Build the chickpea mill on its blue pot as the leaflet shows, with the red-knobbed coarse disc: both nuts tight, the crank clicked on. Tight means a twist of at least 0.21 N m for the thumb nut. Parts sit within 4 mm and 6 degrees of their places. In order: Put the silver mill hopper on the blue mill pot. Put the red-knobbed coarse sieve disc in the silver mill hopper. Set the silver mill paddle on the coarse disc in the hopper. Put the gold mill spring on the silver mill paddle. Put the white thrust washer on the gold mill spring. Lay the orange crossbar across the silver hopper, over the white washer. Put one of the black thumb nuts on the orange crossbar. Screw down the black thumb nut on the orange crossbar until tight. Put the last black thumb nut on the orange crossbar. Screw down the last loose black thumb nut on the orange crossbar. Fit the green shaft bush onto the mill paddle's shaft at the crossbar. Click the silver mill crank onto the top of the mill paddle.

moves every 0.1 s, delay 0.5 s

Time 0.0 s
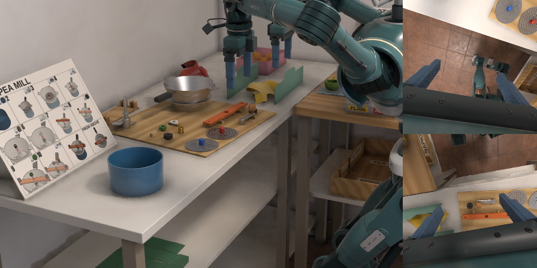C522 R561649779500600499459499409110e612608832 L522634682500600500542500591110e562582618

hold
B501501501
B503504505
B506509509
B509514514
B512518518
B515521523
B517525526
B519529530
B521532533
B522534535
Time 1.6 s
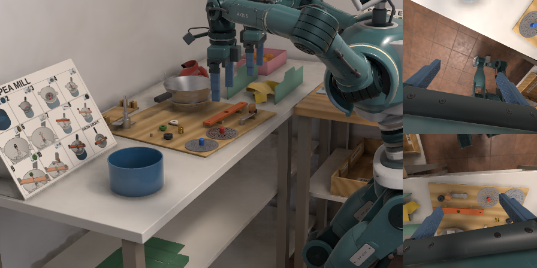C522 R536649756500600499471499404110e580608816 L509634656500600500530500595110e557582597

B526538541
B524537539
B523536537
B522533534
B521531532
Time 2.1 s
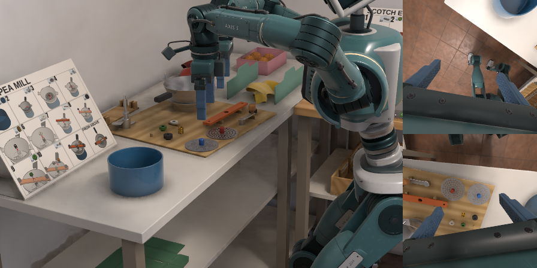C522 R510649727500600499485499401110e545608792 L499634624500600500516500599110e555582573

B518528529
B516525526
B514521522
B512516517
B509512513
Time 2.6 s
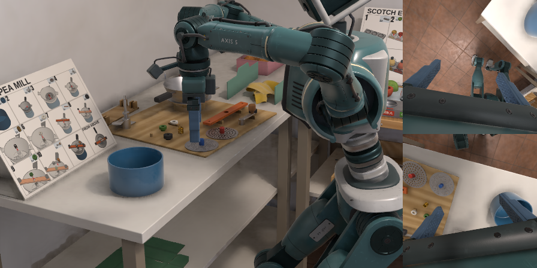C522 R490649694500600499500499400110e515608764 L494634590500600500501500600110e556582548

B506508509
hold
hold
hold
hold
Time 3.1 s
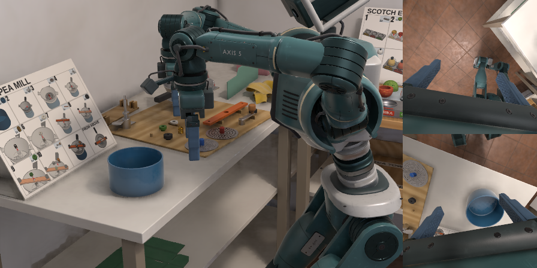C522 R479649672500600499509499400110e498608744 L492635569500600501492499600110e558582533

hold
hold
hold
R501503518498513500500
R501506536496528500460
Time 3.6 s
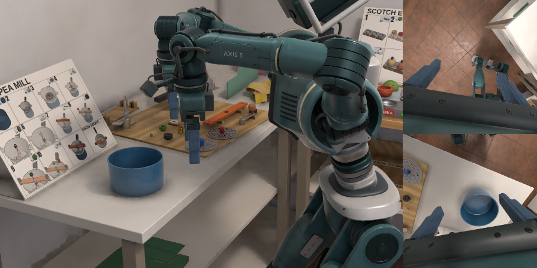C522 R478649669500600499510499401110e495608741 L493634566500600500491500600110e559582531

R502508549495537501460
R502509554495542502460
R502509557495545503460
R502510559495547503460
R501509559496547504460
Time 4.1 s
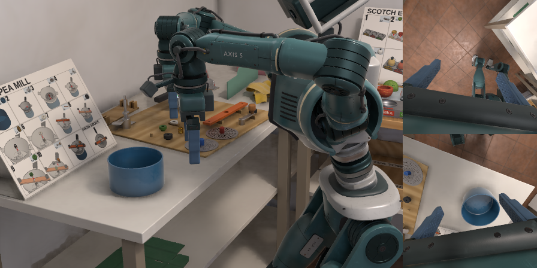C522 R478650671500600498503498400110e497609744 L492635566500600500491500600110e559582531

R501509560497546505466
R501509562498547506500
R501509563499547506500
R502509563500547506500
R502509563501547506500
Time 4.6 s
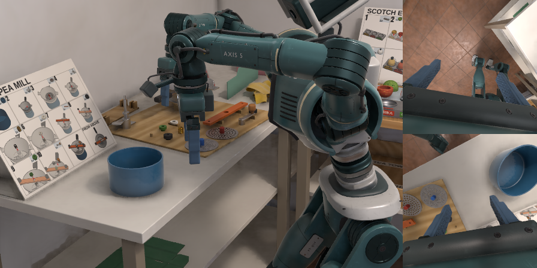C522 R478655700491599491431487428072e518617769 L492634566500600500491500600110e559582531

R502508564503547506500
R502508565504547506500
R504508566504546505500
R506509565505545504500e511506501 Le500500500
R506508559506542503500
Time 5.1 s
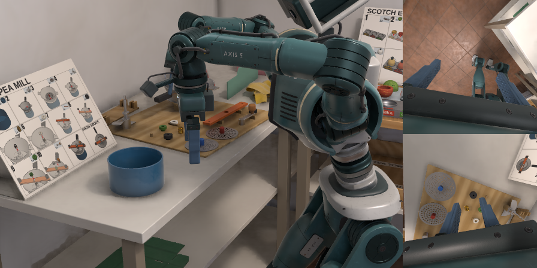C522 R478660734476597501403476507038e545625782 L492634566500600500491500600110e559582531

R504506551505538502500
R505507543505532501500
R504507537505528501500
R504507529504521500500
R503507521502516500500
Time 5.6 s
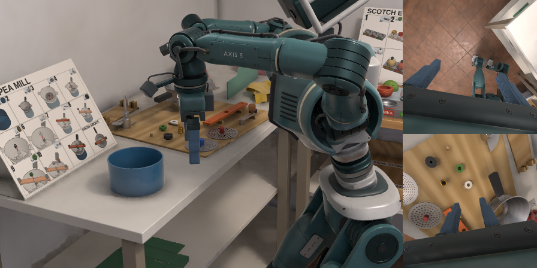C522 R479665769479594528445465576038e558628784 L493634566500600500491500600110e559582531

R502505511501509500500
hold
hold
hold
R501511500
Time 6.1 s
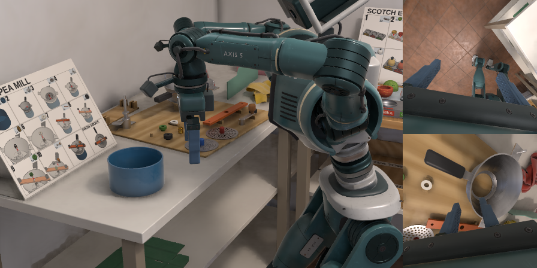C522 R482668792498590542496457590038e556628784 L492634566500600500491500600110e559582531

R502522500
R503526504
R501523507
R501521509
R500517508
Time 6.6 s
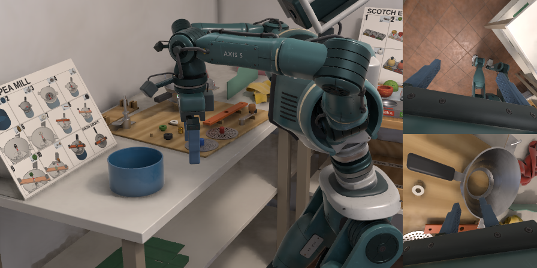C522 R482670795501590543503457590038e555628784 L492634566500600500491500600110e559582531

R500511505
R500507502
R500503501
hold
hold
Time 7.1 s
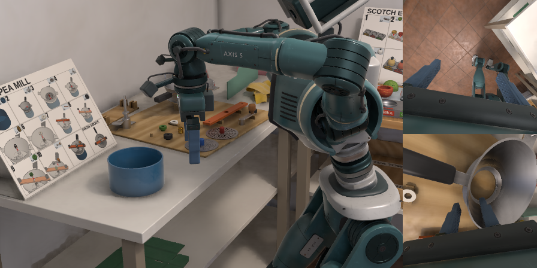C522 R483682798501590543503457590038e557628784 L492634566500600500491500600110e559582531

R500499500501500500462
hold
R499500500
hold
hold
hold
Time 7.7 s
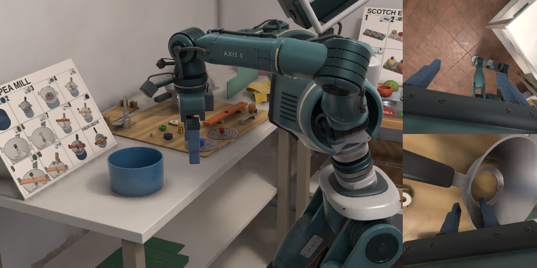C522 R483685799501590543503457590038e557628784 L492634566500600500491500600110e559582531

R500499500
R501493500
R501485500500500500500
R500475499
R499470499
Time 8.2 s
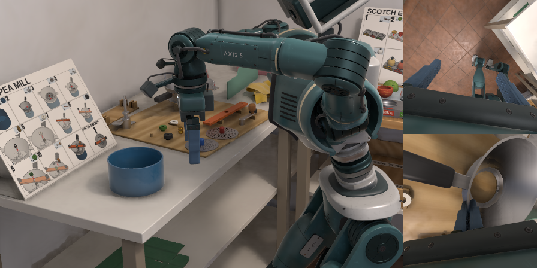C522 R483685799501590544503456590002e556628784 L492634566500600500491500600110e559582531

R499479499
hold
hold
hold
R496492484
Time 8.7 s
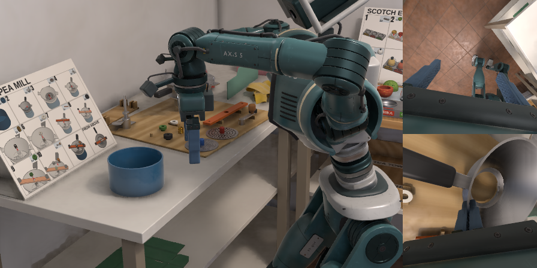C522 R483680799501590543503457590002e557628784 L492634566500600500491500600110e559582531

R491486467
R489486456
R490492453
R490494451
R490494451
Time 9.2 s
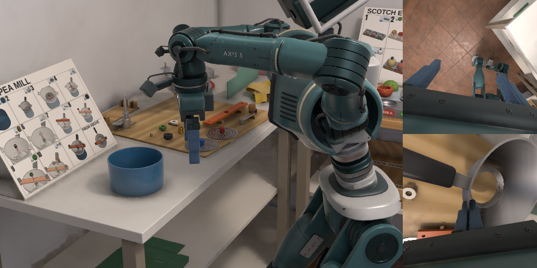C522 R483675798502590543503457590002e557628784 L492634566500600500491500600110e559582531

R489495451e470493493 Le500500500
R489496452e468492491
R489495453e466491488
R489495451
R489494450
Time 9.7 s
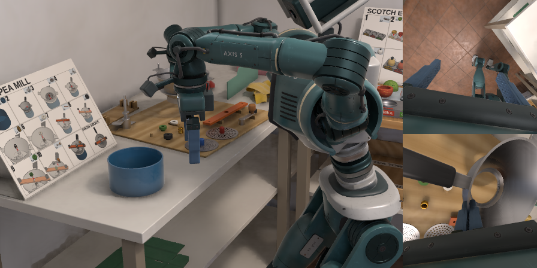C522 R478670774502590543503457590002e546627782 L492634566500600500491500600110e559582531

R489494450e463488479
R488494451e464482476
R488494453e466475472
R489495453e469471469
R489495452e471467464
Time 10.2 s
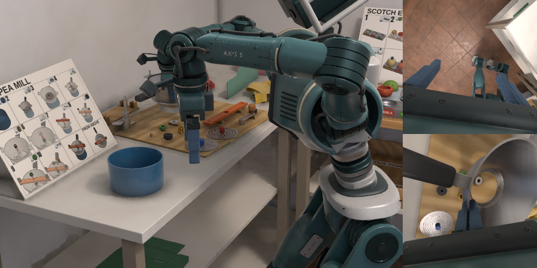C522 R472667748502590543503456590002e528623776 L492634566500600500491500600110e559582531

R489494450e472468459
R489493450e475472456
R488493450501499501500e476481455
R487494449e477489454
R488495450e479495455
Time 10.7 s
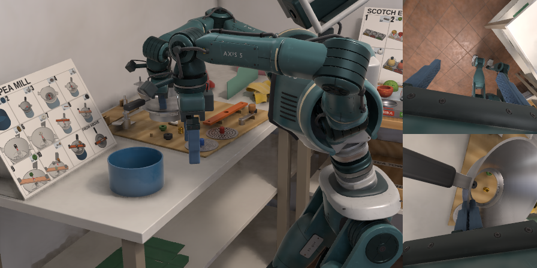C522 R467665721502590543503457590002e510613762 L492635566500600500491500600110e559582531

R488496451e483497455
R488496452e488491451
R488496451e491493449
R488496451e492500450
R488498452e494506451
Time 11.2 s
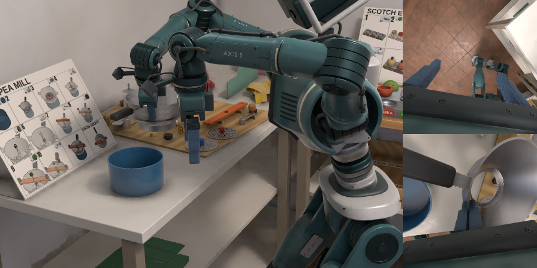C522 R461663694501590544503456590002e496600738 L492634566500600500491500600110e559582531

R489499455e496509452
R491499458e500509455
R492501464
R493503470501500501500
R494506479
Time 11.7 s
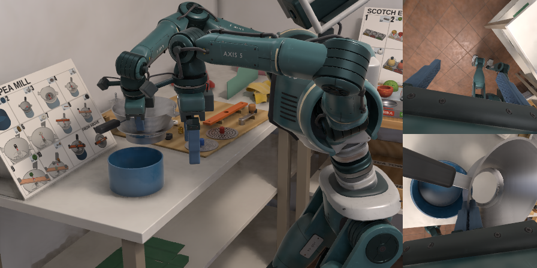C522 R455661667501590544503456590002e490599711 L492634566500600500491500600110e559582531

R496507486
R498505494
hold
hold
R500498500
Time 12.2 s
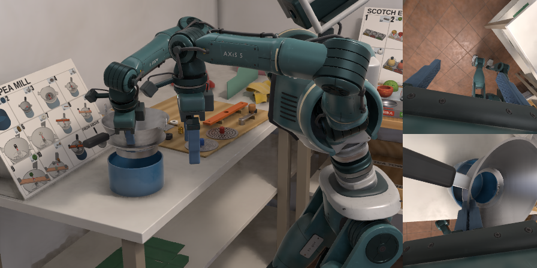C522 R451662647501590544503456590002e490604688 L492635566500600500491500600110e559582531

hold
hold
R502507503
R503514505
R502514504
R501509501
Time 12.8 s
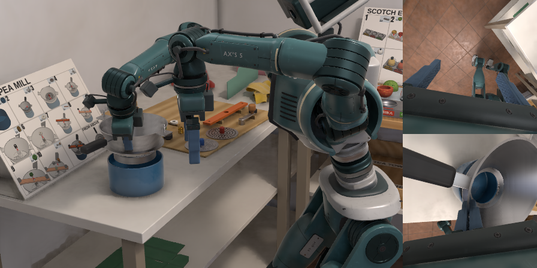C522 R450664645501590544503456590002e491607684 L492634566500600500491500600110e559582531

R500505500
R500504500
R500504500
R500505500
R500506501
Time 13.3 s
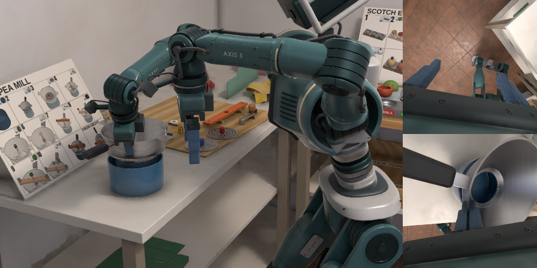C522 R451669646501590544503456590002e490609685 L492635566500600500491500600110e559582531

R501506501
R501506501
R501505501
R501503501
hold
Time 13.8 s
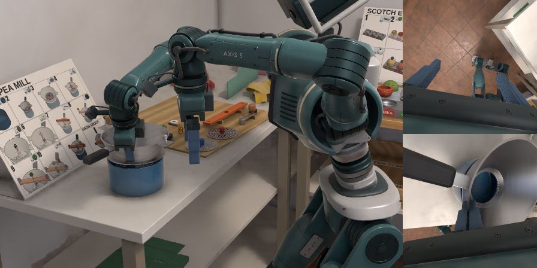C522 R451673646501590544503456590002e489610685 L492635566500600500491500600110e559582531

hold
R501503502499501500536
hold
hold
hold
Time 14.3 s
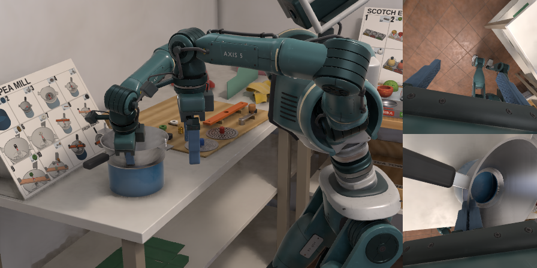C522 R450675645500590544502456590002e489612684 L492635566500600500491500600110e559582531

hold
hold
R500499499
R500493497
R500486493
R500476490
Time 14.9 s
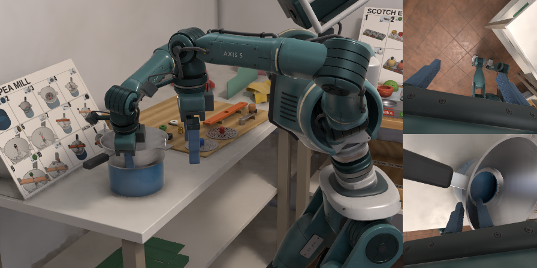C522 R451676646501590544503456590030e489612685 L492635566500600500491500600110e559582531

R501470489
R502469499
R504474513499499500494
R508484533497498500500
R513494548495498500500
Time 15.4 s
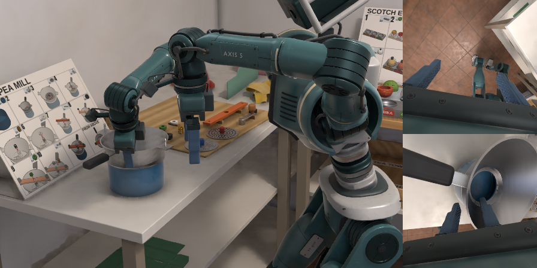C522 R451673645501590543503457590038e489611684 L492634566500600500491500600110e559582531

R516499558494497500500
R518501561493497500500
R520501560493497499500e515492573
R521501557494497499500
R524504557494497499500
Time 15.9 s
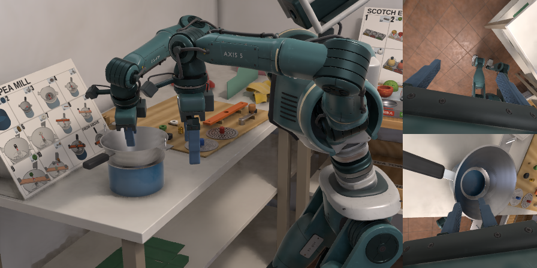C522 R453659648500591542502458591032e490602691 L492635566500600500491500600110e559582531

R527508557494497499500
R528513556494497499500
R530516553494498499500
R532518551495498499500
R532517548495497499500
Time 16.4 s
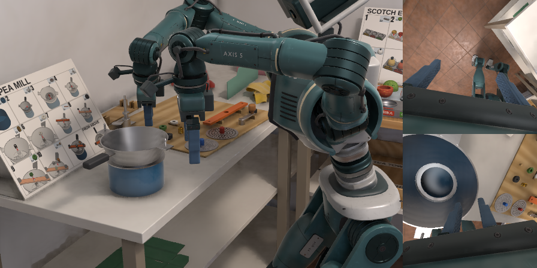C522 R462659680497595530496469595032e495597731 L492634566500600500491500600110e559582531

R533516546495497498500
R535515546494497498500
R538516545494497499500
R540517543495497499500
R537516538496498499500
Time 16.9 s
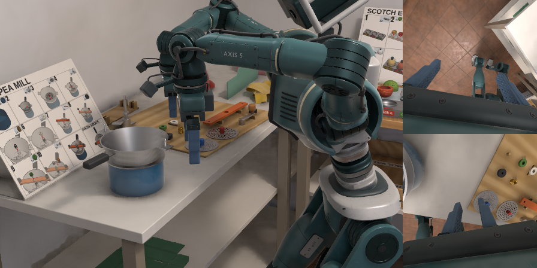C522 R477666709497598519491481598032e515606765 L492634566500600500491500600110e559582531

R532515535496498499500e559538500
R527514530497498499500e550532495
R523513525497499499500e543520493
R519512519498499499500
R514511514499499499500
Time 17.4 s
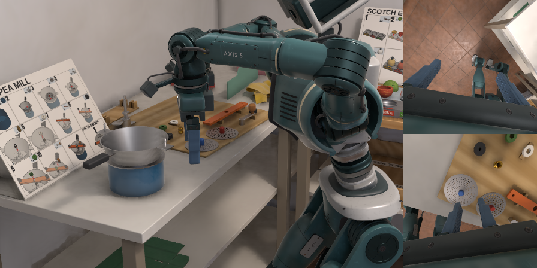C522 R495674734498600508485492599032e549627783 L493634566500600500491500600110e559582531

R508507508
hold
hold
hold
R499514499
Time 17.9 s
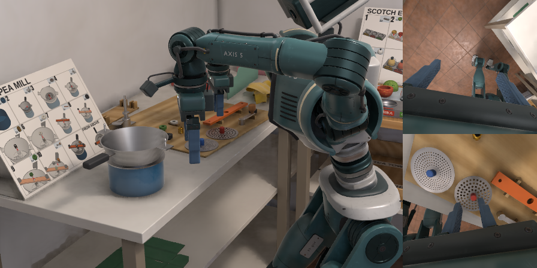C522 R509682749499600501482499598032e576641781 L493634566500600500491500600110e559582531

R499528498
R499531498e503499500
R499524499e502501500
R499516500e501500500
R500508500
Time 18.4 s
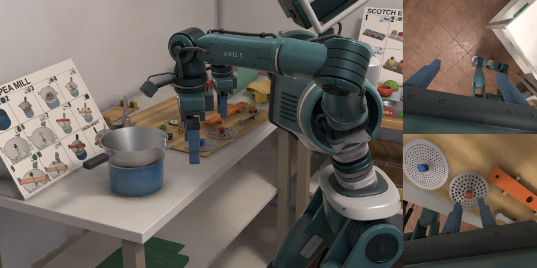C522 R511683751499600501481499598032e579642781 L492635566500600500491500600110e559582531

R500503500
hold
hold
R500500500500500500468
hold
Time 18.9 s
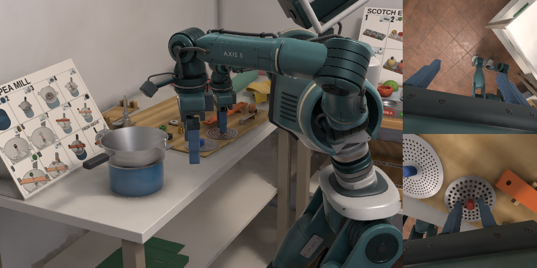C522 R511696751500600501481499598032e580641781 L492634566500600500491500600110e559582531

hold
hold
hold
hold
R500499500
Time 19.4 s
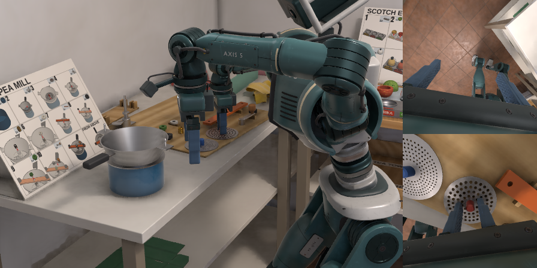C522 R511697751500600501481499598025e580641781 L492634566500600500491500600110e559582531

R500494499
R500487499
R499478500
R499473500e495504500
R500481499e496503500
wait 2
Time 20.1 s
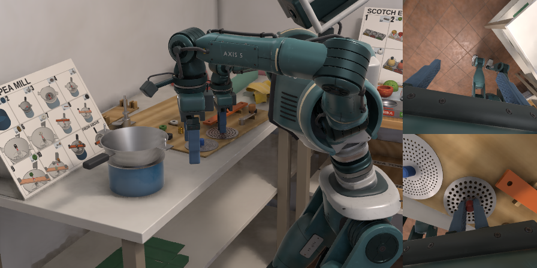C522 R511696750500600501481499598015e580641781 L492634566500600500491500600110e559582531

hold
R490490490
R480480478
R472478467
R469481462
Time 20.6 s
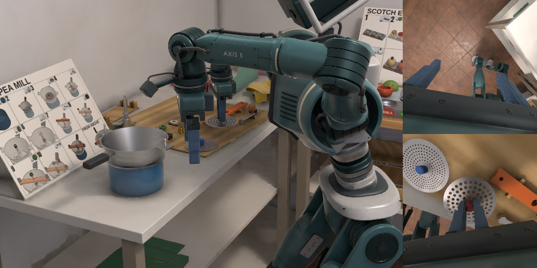C522 R511687750500600501481499598015e579642781 L492634566500600500491500600110e559582531

R467482459
R466482458
R465481458
R465480458e444466480
R466480458e449466475
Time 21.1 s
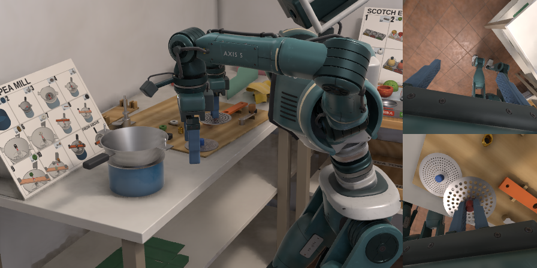C522 R504681742500600501481499598015e566636783 L492634566500600500491500600110e559582531

R468480459
R470480457
R471481456
R471484455
R471488454
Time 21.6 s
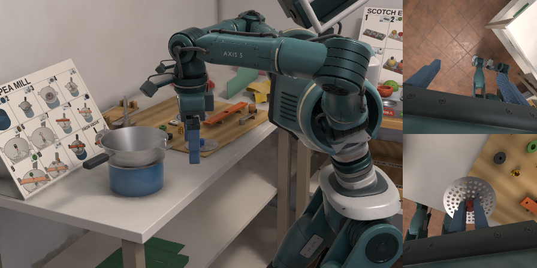C522 R486671719500600501481499598015e533617778 L492634566500600500491500600110e559582531

R471494453
R471500454e470492455
R473502458e476495458
R477503463
R481506470
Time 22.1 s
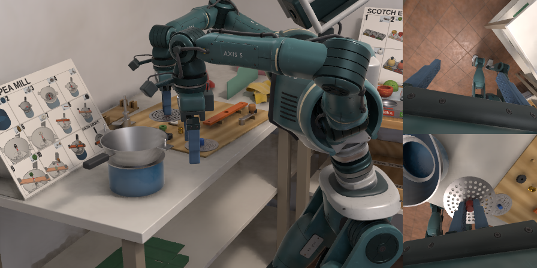C522 R470661695500600501482499598015e510604759 L492634566500600500491500600110e559582531

R484508477
R488509483
R492509489
R496506495
hold
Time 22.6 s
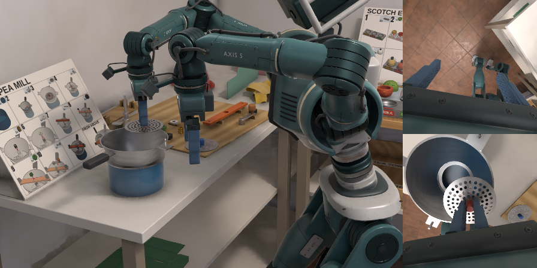C522 R456660671500600501481499598015e495601735 L492635566500600500491500600110e559583531

hold
hold
hold
R501510501
R502522501
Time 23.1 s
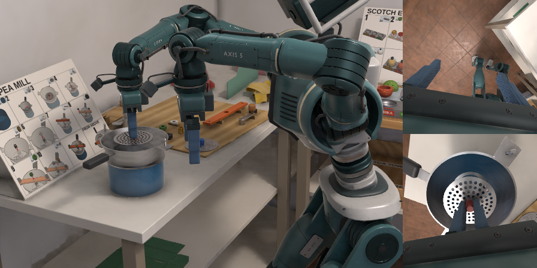C522 R451664663500600501482499598015e491603726 L492634566500600500491500600110e559582531

R502532502
R501535502
R501529501
R500520500
R500511499
R501507499
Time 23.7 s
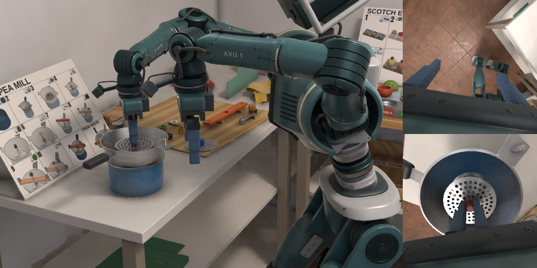C522 R451671663500600501481499598015e490605726 L492634566500600500491500600110e559583531

R500505500
R500505500
R500506500
R501507500
hold
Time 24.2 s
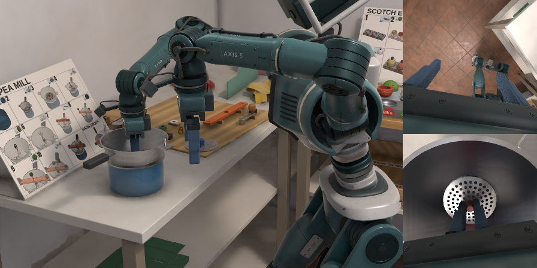C522 R451683663500600501481499598015e489612727 L492634566500600500491500600110e559583531

hold
R500501500500500500515
hold
hold
hold
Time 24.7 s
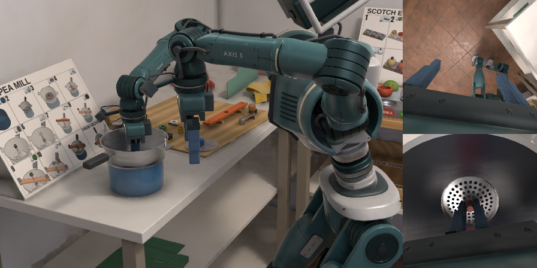C522 R451686663499600501481499598015e488613726 L492634566500600500491500600110e559583531

R500497500
R500482502
R499465505e506481505
R497455514500499500500e509478511
R495454525500498500503e512480518
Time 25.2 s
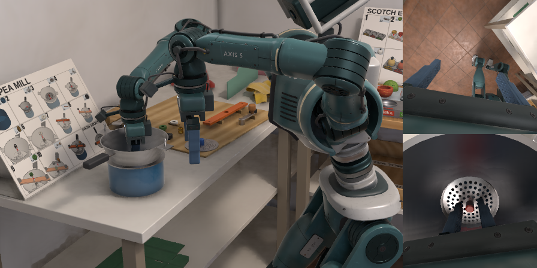C522 R452686663499600501481499598030e488613726 L492634566500600500491500600110e559583531

R493462534500497500500
R493473542500497500497
R492486551500497499500
R491496558500496499500
R490501562500495500500
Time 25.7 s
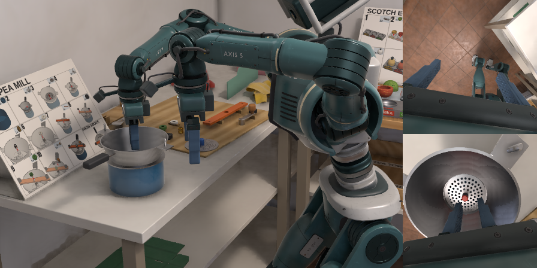C522 R451671667499600501481499598030e491607729 L492634566500600500491500600110e559582531

R491503563501495500500
R490503563501496500500e518506525
R489504564500496500500e516505521
R488503563500496500500
R490503563501495500500
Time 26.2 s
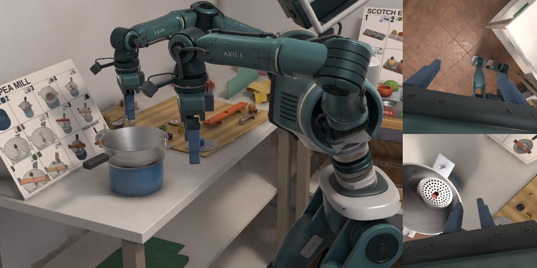C522 R446661694500600500474500597029e498604745 L492635566500600500491500600110e559582531

R490502563501495500500
R491501561500496500500
R491501557500496500500
R492502551501496501500
R493503542501497501500
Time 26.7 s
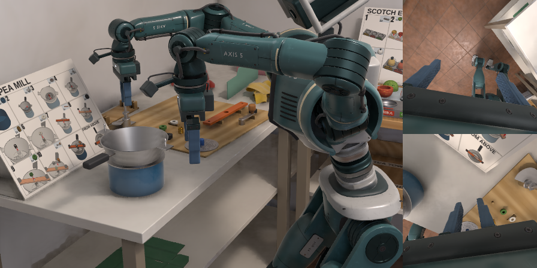C522 R439663728500600500466500594029e507609758 L492634566500600500491500600110e559582531

R494504535501498500500
R495505527501498500500
R496506521500498500500
R498504512
hold
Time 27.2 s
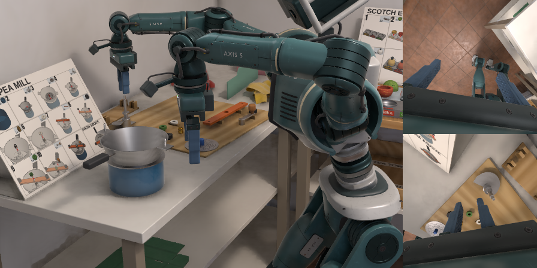C522 R434664758499600500459499591029e510613762 L492634566500600500491500600110e559582531

hold
hold
R501518500501500501500
R502534500
R502538500
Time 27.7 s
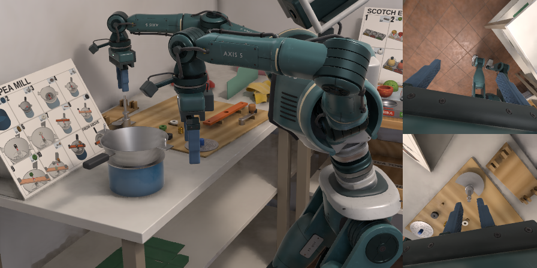C522 R432666770500600500457500590029e507615759 L492634566500600500491500600110e559582531

R500529499e499508501
R500519499
R499509500
R500504501
hold
